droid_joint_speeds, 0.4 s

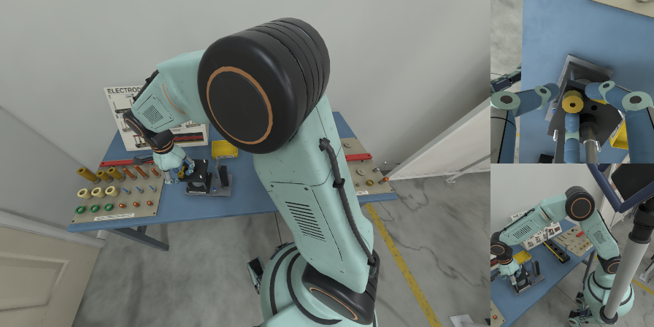R joints -32 24 95 -4 54 70, 427 269 1009, 0 1 -100, 81 -58 0, 35, tips 0 -25 146, 22 13 146, -22 13 146. Torso joints 280. Base. Head -24 54. Camera 39 180 1520, 53 -24 -81, -41 -91 0

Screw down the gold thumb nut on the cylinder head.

[0.00, 0.00, 0.00, 0.00, 0.00, 0.00, 0.81, 0.000, 0.012, 0.000, -0.012, -0.006, 0.000, 0.010, -0.005, 0.000, 0.000, 0.000, 0.000, 0.000, 0.00, 0.00]
